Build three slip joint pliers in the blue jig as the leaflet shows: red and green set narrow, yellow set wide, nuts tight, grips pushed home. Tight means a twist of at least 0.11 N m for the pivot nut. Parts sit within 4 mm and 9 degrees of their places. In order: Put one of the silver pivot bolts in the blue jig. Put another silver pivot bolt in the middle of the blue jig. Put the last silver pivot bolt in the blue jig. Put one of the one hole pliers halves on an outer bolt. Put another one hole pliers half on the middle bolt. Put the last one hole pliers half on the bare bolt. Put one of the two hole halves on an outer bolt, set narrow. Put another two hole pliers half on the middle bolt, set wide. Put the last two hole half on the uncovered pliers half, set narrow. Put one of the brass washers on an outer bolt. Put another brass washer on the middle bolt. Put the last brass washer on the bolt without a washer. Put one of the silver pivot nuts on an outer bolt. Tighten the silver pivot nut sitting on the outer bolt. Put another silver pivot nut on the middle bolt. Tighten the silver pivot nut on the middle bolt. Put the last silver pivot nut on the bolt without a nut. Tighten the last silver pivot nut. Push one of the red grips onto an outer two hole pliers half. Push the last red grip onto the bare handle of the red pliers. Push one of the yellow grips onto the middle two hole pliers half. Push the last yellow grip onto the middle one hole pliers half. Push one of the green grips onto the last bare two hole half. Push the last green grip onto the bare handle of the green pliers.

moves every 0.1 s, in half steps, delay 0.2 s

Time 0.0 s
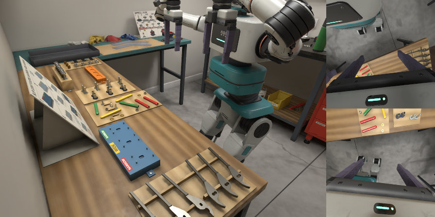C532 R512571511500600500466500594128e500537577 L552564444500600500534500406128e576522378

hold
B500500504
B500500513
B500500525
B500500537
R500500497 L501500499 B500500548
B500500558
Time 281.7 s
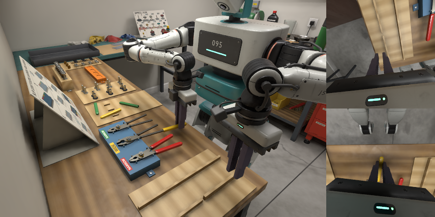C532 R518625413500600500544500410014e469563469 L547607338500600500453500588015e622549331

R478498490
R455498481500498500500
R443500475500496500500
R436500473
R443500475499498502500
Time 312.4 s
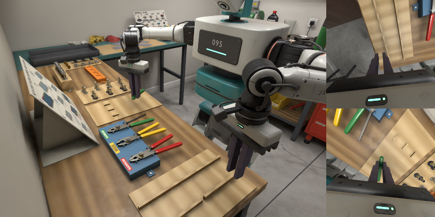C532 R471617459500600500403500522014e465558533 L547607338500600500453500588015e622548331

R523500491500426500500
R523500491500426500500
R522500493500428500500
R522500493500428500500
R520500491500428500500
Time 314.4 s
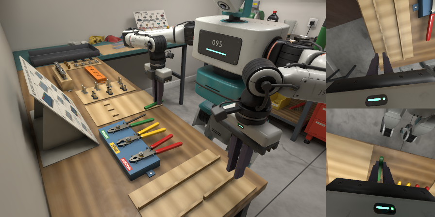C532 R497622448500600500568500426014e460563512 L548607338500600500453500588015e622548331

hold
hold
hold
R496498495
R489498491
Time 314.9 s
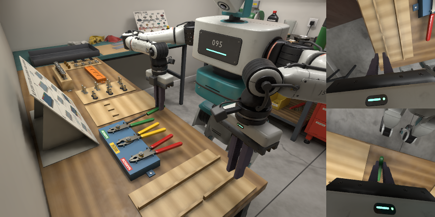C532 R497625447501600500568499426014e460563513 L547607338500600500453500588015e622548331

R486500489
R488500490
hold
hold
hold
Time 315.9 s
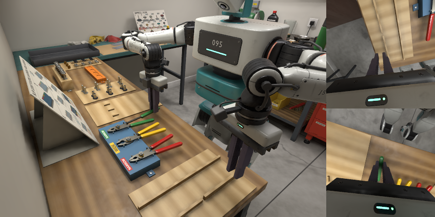C532 R488625439501600500567500426014e460563508 L548607338500600500453500588015e622548331

R461500465
R473500475
R482500484
R487500487499500502500
R488500490
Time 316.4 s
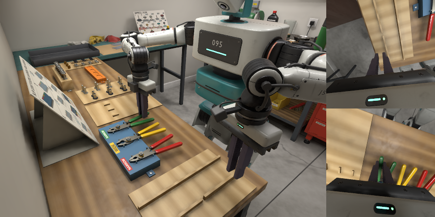C532 R479625430501600500568499426014e460563503 L547607338500600500453500588015e622548331

R491500492
hold
R496500495
R498500499
hold
R498500499
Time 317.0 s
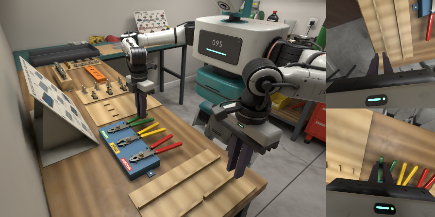C532 R478625430500600500568500426014e460563502 L548607338500600500453500588015e622548331

hold
hold
R498500499500500500514
R498500499500500500507
hold
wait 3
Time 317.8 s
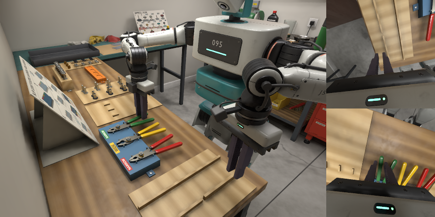C532 R478625430500600500568500426021e460563502 L547607338500600500453500588015e622548331

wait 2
R500476500
R501450503
R497434512
R490430527
R484436547e499464542
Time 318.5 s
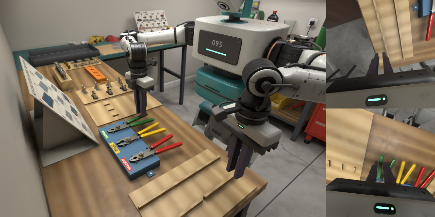C532 R478618430500600500568500426021e459559503 L547607338500600500453500588015e622548331

R479446565
R475458575
R474470576
R477478564
R484486547
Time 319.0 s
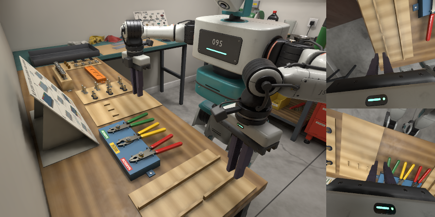C532 R472602446500600499567499426021e461553521 L547607338500600500453500588015e622548331

R492494523502500501500
hold
hold
hold
hold
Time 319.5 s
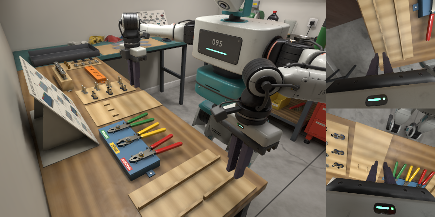C532 R469600454500600500568500426021e462552527 L547607338500600500453500588015e622548331

hold
hold
hold
hold
hold
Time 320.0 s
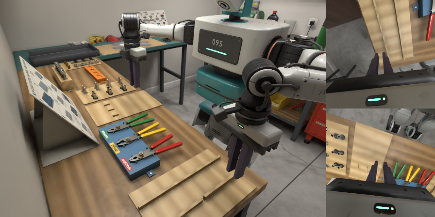C532 R469600454500600500568500426021e462552527 L547607338500600500453500588015e622548331

hold
hold
hold
hold
hold
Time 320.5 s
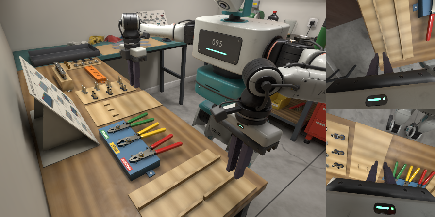C532 R469600454500600500568500426021e462552527 L547607338500600500453500588015e622548331

done
